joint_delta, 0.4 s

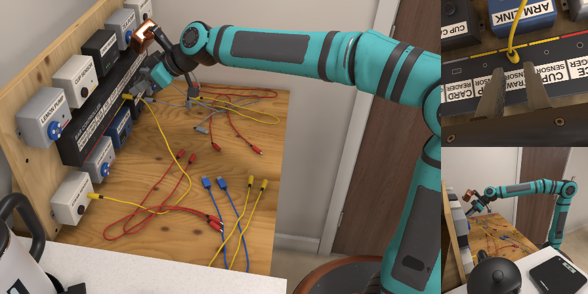R joints 49 -2 104 40 35 -52, 607 -497 177, 74 -29 -60, 36 93 0, 22. Camera 555 428 738, -13 -75 -65, -98 18 -1

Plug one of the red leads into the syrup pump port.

R471464532354439702500
